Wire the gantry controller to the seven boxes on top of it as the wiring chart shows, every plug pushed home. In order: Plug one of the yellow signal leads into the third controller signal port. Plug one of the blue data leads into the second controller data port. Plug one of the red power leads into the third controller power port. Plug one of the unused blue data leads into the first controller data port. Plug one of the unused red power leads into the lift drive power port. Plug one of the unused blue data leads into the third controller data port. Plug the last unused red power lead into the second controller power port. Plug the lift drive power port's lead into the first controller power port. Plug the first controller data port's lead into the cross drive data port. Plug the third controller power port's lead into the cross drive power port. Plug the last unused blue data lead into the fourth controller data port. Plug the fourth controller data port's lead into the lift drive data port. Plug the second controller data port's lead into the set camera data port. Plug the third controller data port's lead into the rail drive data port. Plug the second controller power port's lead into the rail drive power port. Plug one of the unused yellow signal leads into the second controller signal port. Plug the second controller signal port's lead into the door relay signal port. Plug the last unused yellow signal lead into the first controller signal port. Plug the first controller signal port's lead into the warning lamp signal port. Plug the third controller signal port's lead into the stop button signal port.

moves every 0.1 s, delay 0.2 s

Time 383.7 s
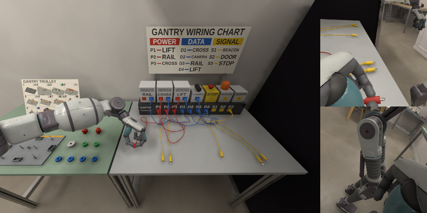C536 R619650193500600496400500501012t524536633i526581636m508554593e641499144 L467635339505580440401499489000t524458633i527430635m509444578e361569292 E500537

L497488517502471502500t502484492i503515492
L498489517502471502500t502482491i503516491
L499490517501471502500
L499491517501471503500t503481490i502517490e485481483
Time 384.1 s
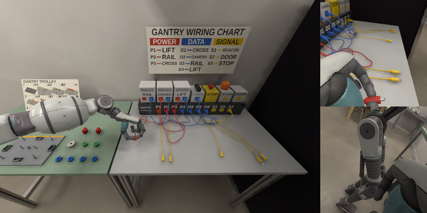C536 R619650193500600496400500501012t524536633i526581636m508554593e641499144 L466629347526582449413497450000t524458633i529431635m509444578e352564282 E500537

L500492517501471503500e488478487
L501493516502471503500e491480490
L501495514501473503500e493482493
L500494513501474502500e495484495
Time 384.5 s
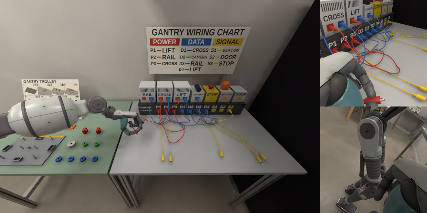C536 R619650194500600496400500501012t524536633i526581636m508554593e641500145 L467626355541583463441493420000t523458633i528432635m509444578e347556277 E500537

L500494514500475502500e498494497
L501495515500475503500e500506499
L501497515500473503500
L502499515499472503500
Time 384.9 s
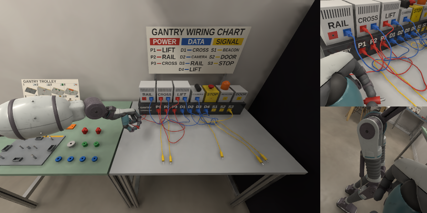C536 R619650194500600496400500501012t524536633i526581636m508554593e641499145 L467623361549585479474491404000t523458633i528432635m509444578e346553276 E500537

L502497516499472503500
L503498516499471503500
L502498516499471503500e516507522
L502498515499471503500e520505526
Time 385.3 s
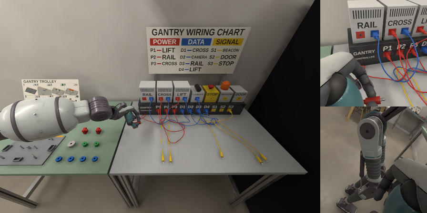C536 R619650193500600496400500501012t524536633i526581636m508554593e641499145 L468622368551586497514489402000t523458633i528432635m509444578e349558280 E500537

L502497516498471503500e522504528
L503497515498471502500e527504531
L503497515497472502500
L503497516497472502500
